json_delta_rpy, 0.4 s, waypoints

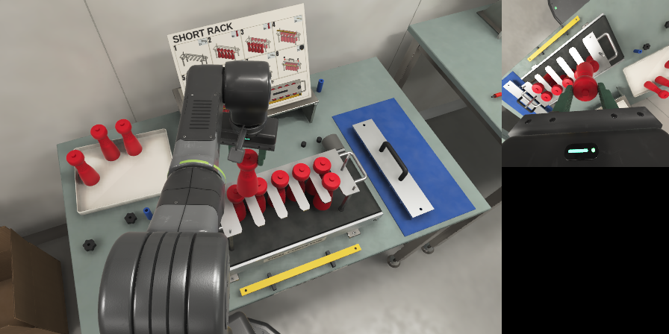R 392 -273 414, 0 0 -100, 63 78 0, 48. Base. Camera 40 -63 1082, 42 -26 -87, -51 -86 1

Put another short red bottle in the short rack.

{"arm": {"position": {"x": -125.6, "y": -103.5, "z": -4.2}, "rotation": {"roll": -0.2, "pitch": 0.4, "yaw": -11.0}, "grip": 0.34}, "base": {"forward": 0.0, "left": 0.1, "turn_left": 0.0}}
